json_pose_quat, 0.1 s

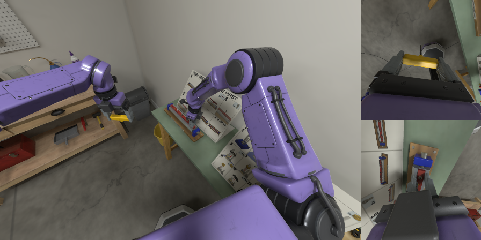R 543 -262 92, 0 0 -100, -63 78 0, 22. L 547 93 287, 0 1 -100, -43 -90 -1, 83. Base. Camera 123 -27 689, 61 -22 -76, -35 -94 0
{"right": {"position": [0.543, -0.262, 0.092], "rotation": [0.000, 0.332, -0.943, -0.001], "gripper": 0.022}, "left": {"position": [0.547, 0.093, 0.287], "rotation": [0.005, -0.976, 0.218, 0.000], "gripper": 0.083}, "base": [0.000, 0.000, 0.000]}

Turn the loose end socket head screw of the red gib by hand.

{"right": {"position": [0.538, -0.261, 0.119], "rotation": [0.001, 0.405, -0.914, -0.001]}, "left": {"gripper": 0.073}}
